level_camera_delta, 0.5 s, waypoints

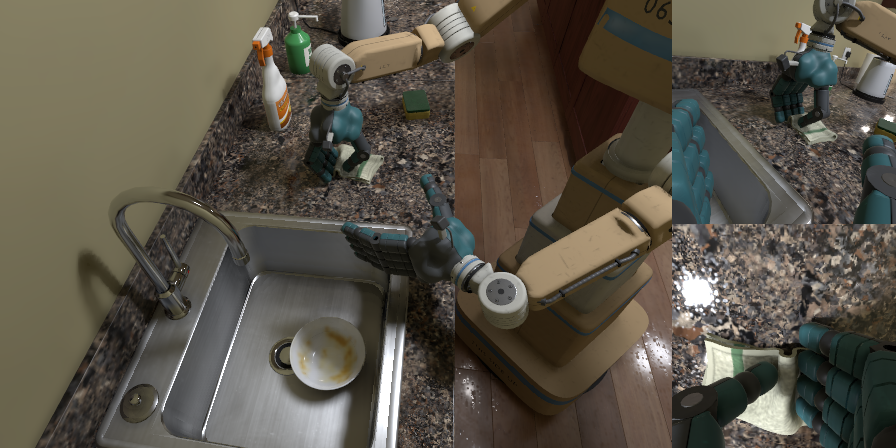R -50 751 817, -1 100 0, -98 -1 19, 19, tips 0 -20 175, 43 25 182, 14 25 182, -14 25 182, -43 25 182. L 62 661 566, -57 11 81, 78 -23 58, 156, tips 0 97 180, 43 -93 183, 14 -93 183, -14 -93 183, -43 -93 183. Camera 1650, -6 77 64, 100 8 0

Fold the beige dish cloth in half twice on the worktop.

R496501501499500499498t500500502i500497501m500497501r500497501l500497501 L500500500
